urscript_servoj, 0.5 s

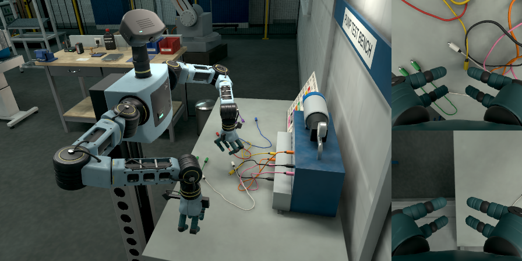R joints 69 98 -79 125 86 -80 -62, 345 -400 184, 0 0 -100, 1 100 0, 29, tips 19 -22 109, 19 23 109, -19 23 109, -19 -23 109. L joints 70 48 -94 122 67 -82 -134, 363 140 99, 1 1 -100, 86 -50 0, 30, tips 19 23 109, 19 -23 109, -19 -23 109, -19 23 109. Torso joints 812. Base. Camera 571 -1037 917, -26 83 -50, 96 26 -6
servoj([1.2036, 1.7059, -1.3790, 2.1731, 1.5093, -1.4001, -1.0834]) # right
rq_move(189) # right
set_thumb([0.019, -0.022, 0.109]) # right
set_index([0.019, 0.023, 0.109]) # right
set_middle([-0.019, 0.023, 0.109]) # right
set_ring([-0.019, -0.023, 0.109]) # right
servoj([1.2134, 0.8438, -1.6379, 2.1272, 1.1769, -1.4247, -2.3456]) # left
rq_move(187) # left
set_thumb([0.019, 0.023, 0.109]) # left
set_index([0.019, -0.023, 0.109]) # left
set_middle([-0.019, -0.023, 0.109]) # left
set_ring([-0.019, 0.023, 0.109]) # left
set_torso([0.812])
set_base([0.000, 0.000, 0.0000])

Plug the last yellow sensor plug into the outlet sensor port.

rq_move(188) # right
servoj([1.1824, 0.7743, -1.6673, 2.1500, 1.1218, -1.4231, -2.3104]) # left
